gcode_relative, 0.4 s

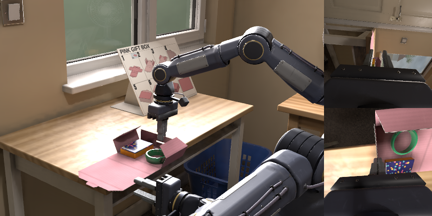R 615 -26 46, 0 5 -100, 0 100 5, 1. L 472 267 30, 100 0 0, 0 0 100, 27. Base. Camera -176 1061 609, 56 -76 -32, -80 -60 3

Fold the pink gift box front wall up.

T1 G91 G1 X0.2 Y-1.0 Z-0.4 A0.9 B-0.3 C0.1 S3.6
